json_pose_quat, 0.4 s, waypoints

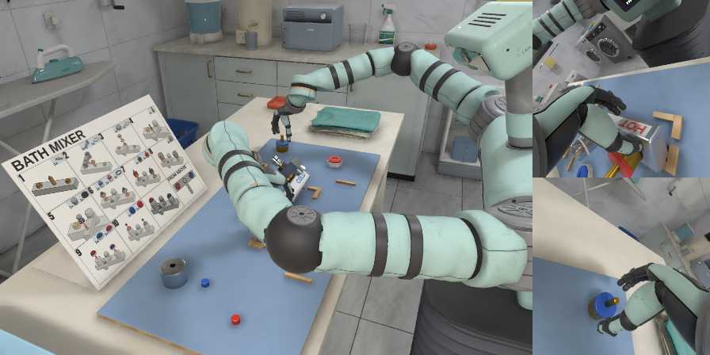R 698 -341 69, 0 0 -100, 80 -60 0, 61, tips 12 2 105, 20 76 106, 6 76 105. L 549 91 91, 0 0 -100, 59 81 0, 52, tips 13 -7 105, 20 -72 105, 5 -72 105. Base. Camera 264 759 587, 36 -79 -50, -92 -40 -3
{"right": {"position": [0.698, -0.341, 0.069], "rotation": [0.001, 0.894, 0.448, 0.000], "gripper": 0.061, "thumb": [0.012, 0.002, 0.105], "index": [0.020, 0.076, 0.106], "middle": [0.006, 0.076, 0.105]}, "left": {"position": [0.549, 0.091, 0.091], "rotation": [0.001, -0.311, -0.950, 0.001], "gripper": 0.052, "thumb": [0.013, -0.007, 0.105], "index": [0.020, -0.072, 0.105], "middle": [0.005, -0.072, 0.105]}, "base": [0.000, 0.000, 0.000]}

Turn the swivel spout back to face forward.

{"right": {"position": [0.697, -0.342, 0.068], "thumb": [0.012, 0.003, 0.105]}, "left": {"position": [0.550, 0.092, 0.090]}}
